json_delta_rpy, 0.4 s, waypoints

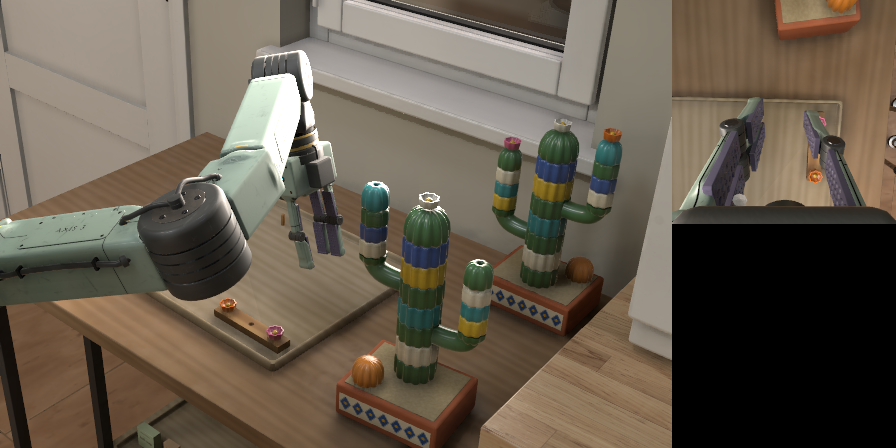R 659 -218 154, 0 -27 -96, -100 1 0, 39. Base. Camera -208 -955 860, 67 54 -50, 64 -77 3

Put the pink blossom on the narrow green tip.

{"arm": {"position": {"x": -59.2, "y": 29.3, "z": -71.6}, "rotation": {"roll": 0.2, "pitch": 0.4, "yaw": -8.4}}}
